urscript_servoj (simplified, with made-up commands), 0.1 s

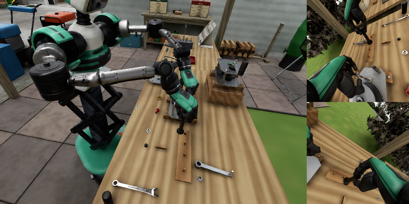R joints 101 47 -91 85 -111 64 -137, 641 -220 1023, 0 0 -100, 100 0 0, 7, tips 15 35 124, 24 57 125, 6 58 124, -10 43 56, -22 41 51. L joints 103 20 -101 73 93 -47 10, 610 -32 985, 0 0 -100, -71 71 0, 15, tips 17 -26 107, 17 -68 108, 6 -44 76, -10 -40 66, -21 -39 59. Torso joints 261. Base. Camera 662 -687 1447, -24 74 -62, 93 35 5
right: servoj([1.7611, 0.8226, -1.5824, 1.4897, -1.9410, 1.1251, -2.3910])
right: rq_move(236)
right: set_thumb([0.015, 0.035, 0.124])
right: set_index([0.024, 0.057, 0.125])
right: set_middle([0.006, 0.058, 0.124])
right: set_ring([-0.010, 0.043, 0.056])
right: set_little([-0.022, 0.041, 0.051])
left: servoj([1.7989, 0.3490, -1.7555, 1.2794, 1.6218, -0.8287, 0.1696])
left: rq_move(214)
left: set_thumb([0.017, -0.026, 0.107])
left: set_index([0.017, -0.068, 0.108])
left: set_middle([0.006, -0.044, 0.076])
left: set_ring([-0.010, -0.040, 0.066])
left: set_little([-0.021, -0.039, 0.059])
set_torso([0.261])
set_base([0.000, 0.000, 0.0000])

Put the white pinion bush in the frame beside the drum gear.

right: servoj([1.7618, 0.8224, -1.5821, 1.4901, -1.9409, 1.1261, -2.3907])
right: rq_move(255)
right: set_thumb([0.018, 0.048, 0.120])
right: set_index([0.022, 0.048, 0.121])
right: set_middle([0.007, 0.055, 0.123])
right: set_little([-0.021, 0.041, 0.051])
left: servoj([1.8157, 0.3533, -1.7386, 1.2805, 1.6321, -0.8553, 0.1648])
left: rq_move(215)
left: set_middle([0.006, -0.044, 0.074])
set_base([0.000, 0.000, 0.0001])
